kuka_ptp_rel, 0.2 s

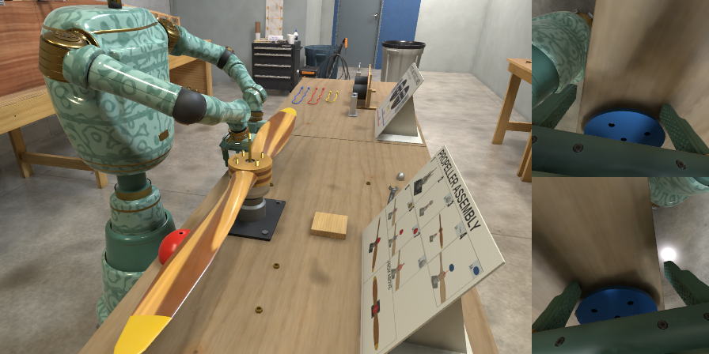R joints 73 -6 -106 77 -128 72 162, 372 131 875, 2 21 -98, -100 6 -1, 110. L joints 55 62 -82 111 -130 73 123, 371 262 875, 1 -21 -98, 100 7 0, 110. Torso joints 408. Base. Camera 754 -1037 1433, -22 87 -44, 97 25 0

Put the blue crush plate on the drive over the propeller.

R: PTP_REL {A1 -0.06, A2 -1.08, A3 0.52, A4 -2.98, A5 1.21, A6 -0.06, A7 -2.27}
L: PTP_REL {A1 0.69, A2 -1.52, A3 0.22, A4 -1.68, A5 0.30, A6 0.80, A7 -0.69}
